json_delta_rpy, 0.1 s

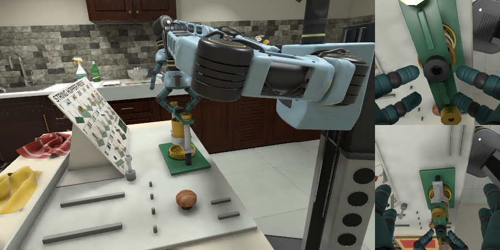R 528 -71 241, -10 24 -97, -92 -38 0, 112, tips 18 -66 131, 19 66 131, -19 66 131, -19 -66 131. L 449 105 181, 0 0 -100, -98 -22 0, 38, tips 19 27 112, 19 -27 112, -19 -27 111, -19 27 111. Base. Camera 295 754 377, 19 -92 -34, -98 -18 -4

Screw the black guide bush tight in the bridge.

{"left": {"position": {"x": -2.1, "y": -1.3, "z": 0.3}, "rotation": {"roll": 0.0, "pitch": 0.0, "yaw": 8.4}}}
